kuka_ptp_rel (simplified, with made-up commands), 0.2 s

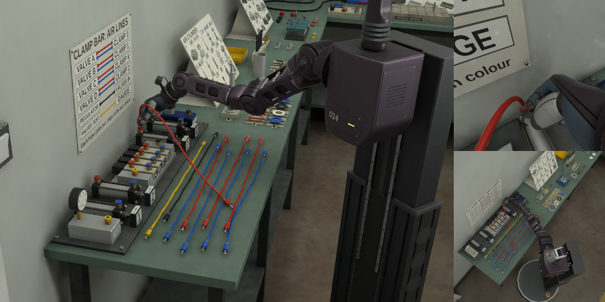R joints -1 48 53 54 44 -53 45, 326 -714 94, 68 15 -72, -3 -97 -23, 1, tips 12 30 104, 14 50 105, 6 37 53, -8 34 48, -17 32 45. Torso joints 770. Base. Camera 1131 990 924, -50 -74 -45, -84 55 3

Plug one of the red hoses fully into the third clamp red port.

PTP_REL {A1 0.05, A2 -0.23, A3 -0.07, A4 -0.15, A5 -0.09, A6 0.52, A7 -0.25}
GRIP(0.0)
